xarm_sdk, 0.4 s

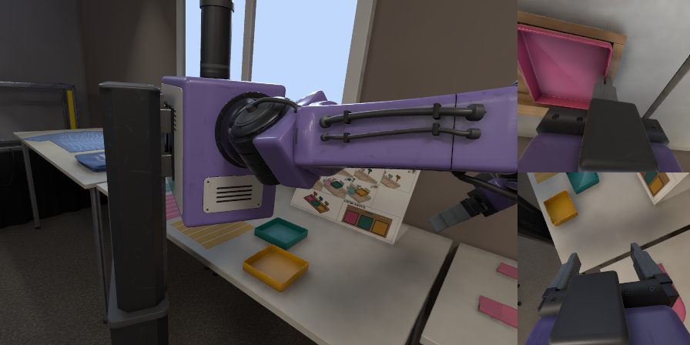R 470 -278 246, -11 63 -77, 99 17 0, 94. L 146 811 37, 0 0 -100, -43 90 0, 2. Base. Camera -112 -601 473, 40 87 -29, 92 -40 8
right.set_servo_cartesian([470.3, -277.8, 246.2, -180.0, -39.9, 99.8])
right.set_gripper_position(850)
left.set_servo_cartesian([146.2, 811.4, 37.0, 179.8, -0.1, -154.6])
left.set_gripper_position(21)
base.move(0.0, 0.0, 0.0)

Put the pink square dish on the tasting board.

right.set_servo_cartesian([470.3, -278.1, 246.1, -180.0, -40.0, 99.8])
left.set_servo_cartesian([146.5, 810.4, 31.4, 179.9, -0.1, -154.6])
left.set_gripper_position(3)
